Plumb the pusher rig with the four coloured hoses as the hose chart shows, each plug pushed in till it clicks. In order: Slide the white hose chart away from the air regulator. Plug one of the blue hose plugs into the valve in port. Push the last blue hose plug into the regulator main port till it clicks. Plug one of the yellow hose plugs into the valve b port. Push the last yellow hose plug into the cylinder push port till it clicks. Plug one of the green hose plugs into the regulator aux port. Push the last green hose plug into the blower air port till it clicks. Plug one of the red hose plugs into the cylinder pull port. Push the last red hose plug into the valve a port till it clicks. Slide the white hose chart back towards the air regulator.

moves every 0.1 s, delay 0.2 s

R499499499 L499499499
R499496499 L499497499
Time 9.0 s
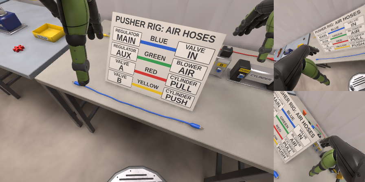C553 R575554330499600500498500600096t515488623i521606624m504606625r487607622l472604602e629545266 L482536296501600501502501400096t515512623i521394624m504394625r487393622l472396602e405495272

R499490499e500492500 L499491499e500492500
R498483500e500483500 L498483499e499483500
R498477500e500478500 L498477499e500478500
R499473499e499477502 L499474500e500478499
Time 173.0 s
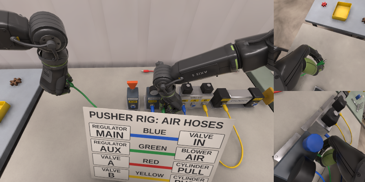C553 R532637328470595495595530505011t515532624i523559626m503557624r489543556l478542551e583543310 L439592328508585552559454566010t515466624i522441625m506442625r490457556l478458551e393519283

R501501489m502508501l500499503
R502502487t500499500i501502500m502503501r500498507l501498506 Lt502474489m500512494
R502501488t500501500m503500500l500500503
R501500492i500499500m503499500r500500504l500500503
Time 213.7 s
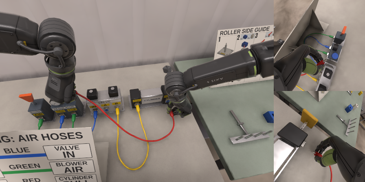C553 R541639324469595495594531515010t515534624i524558625m506559625r490543556l478542551e592543306 L443593321500585552549455574010t515465624i523440625m506441625r490457555l478458551e396517285

hold
hold
R501499500500499500500
Lt504473489m499516492
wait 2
L500499498
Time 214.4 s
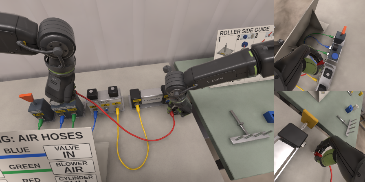C553 R541639325469595495594531515010t515534624i524558625m506559625r490543556l478542551e592543306 L443593321500585552549455574010t515465624i523440625m505441625r490457555l478458551e396517285

hold
R500499500
R500499504t503526489
R499500508500501500500
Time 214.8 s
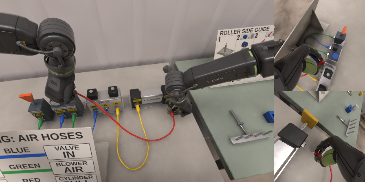C553 R541639325470595495594531515010t515534624i524558625m506559625r490543556l478542551e592543306 L443593321500585552549455574010t515465624i523440625m505441625r490457555l478458551e396517284

R499500512
R500499513
R500499511501501500500
R500499506
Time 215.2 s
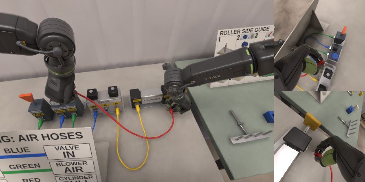C553 R541639330470595495594531514009t515534624i524558625m506559625r490543556l478542551e591543307 L443593321500585552549455574010t515465624i523440625m505441625r490457555l478458551e396517284

hold
R500499499
hold
Lt502473488m501515492
R500499500
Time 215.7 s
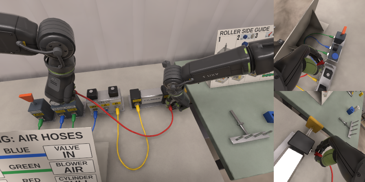C553 R540639332469595496594531514009t515534624i524558625m506559625r490543556l478542551e590544307 L443593321500585552549455574010t515465624i523440625m505441625r490457555l478458551e396517284

R500499501
R500499502
R500499503
R500499503
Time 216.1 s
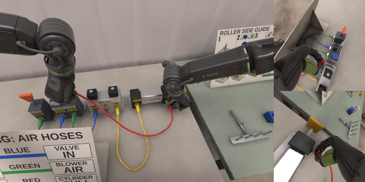C553 R540639333470595496594531514009t515534624i524558625m506559625r490543556l478542551e590544307 L443593321500585552549455574010t515465624i523440625m508441625r490457555l478458551e396517284

R499499503
R499499503
hold
hold
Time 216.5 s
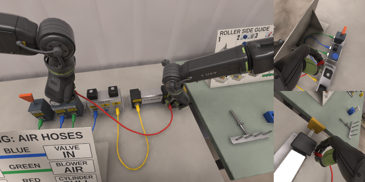C553 R540639334470595495594531514009t515534624i524558625m506559625r490543556l478542551e589544308 L443593321500585552549455574010t515465624i523440625m508441625r490457555l478458551e396517285

hold
R499498503
R499497504
R499497505
R498497506
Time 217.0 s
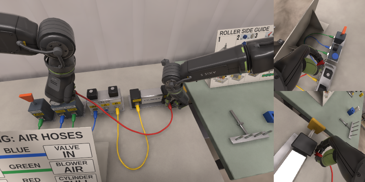C553 R540639335470595495594531514009t514534624i524558625m506559625r490543556l478542551e589544308 L443593321500585552549455574010t515465624i523440625m508441625r490457555l478458551e396517285

R498498506
hold
hold
R498497503
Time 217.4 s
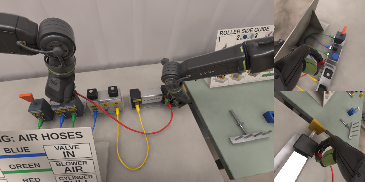C553 R540639336470595495594531514009t514534624i524558625m506559625r490543556l478542551e588544308 L443593321500585552549455574010t515465624i523440625m508441625r490457555l478458551e396517285

hold
Lt503473489i499512496
R499498503t503520493i497488495m500491495
R499499501t501507499i499496499m500497499
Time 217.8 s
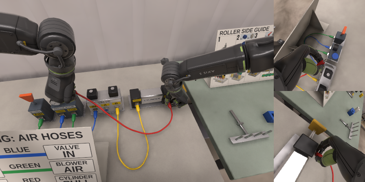C553 R540639336470595495594531513009t514534624i524558625m506559625r490543556l478542551e588544308 L443593321500585552549455574010t515465624i523440625m508441625r490457555l478458551e396517285

R500499499t500499500i500501500m500501500
R500499498t500497500i501503500m500503500
R500499498t500496499i501505500m500505500
R501500494i500504500
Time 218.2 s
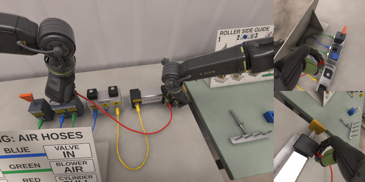C553 R540639335470595496594531514014t514532624i524560626m506561625r490543556l478542551e589544308 L443593321500585552549455574010t515465624i524441625m508441625r490457555l478458551e396517285

R502500489i500504500m500502500r500500501l500500501
R502500487t501499500r500498503l500499503
R502500488r500497504l501497504
Rt501500501r500497504l501498505
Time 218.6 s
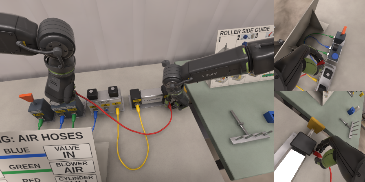C553 R540639331469595496594531514021t514529624i524565625m506564625r490542558l478541552e590544307 L443593321500585552549455574010t515465624i524441625m508441625r490457555l478458551e396517284

R501499497r500499506l500499503
Rl500500502 Lt504473489i497512495m497516491
R500499499t500505500i500494500m500496500r500501504l500500504
Rt500506500
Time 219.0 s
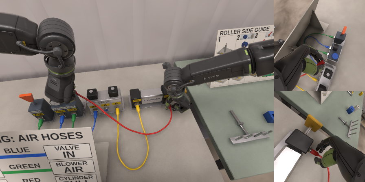C553 R541639330469595496594531514021t515529625i524565626m506564625r490540564l478539556e591544307 L443593321500585552549455574010t515465624i524440625m507441625r490457555l478458551e396517284

Ri500494500m500496501 Lm501514493
Rt500505500i500494500m500496501
Rt501500500i500499500m500495500
Rm500494499
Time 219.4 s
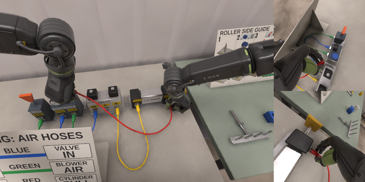C553 R541639330469595496594531514011t515533625i524559626m506560626r490541566l478539560e591544307 L443593321500585552549455574010t516465624i523440625m505442625r490457555l478458551e396517284

Rm500494499
Rm500495500
Rm500495500
Rm500495500
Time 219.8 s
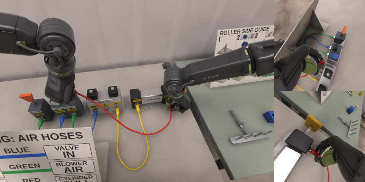C553 R541639330470595496594531514010t515532625i524559626m506554626r490541566l478539560e591544307 L443593321500585552549455574010t516465624i523440625m505442625r490457555l478458551e396517284

Rm500494499 Lt502473489i498513495
Rt500508498i499496499m500497498
Rt501516495i498492497m499494496r500500498l501500498
Rt502525492i498489496m499490494r500500497l501500497
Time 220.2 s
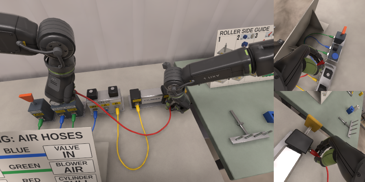C553 R541639330470595496594531514009t515531625i524558626m507551626r490541566l478539560e591544307 L443593321500585552549455574010t516465624i523440625m505442625r490457555l478458551e396517284

hold
Rr500500497l501500497
R500499502t503525490i498489496m497488494r500500497
R499498505t503528489i497487495m497486493l500500498
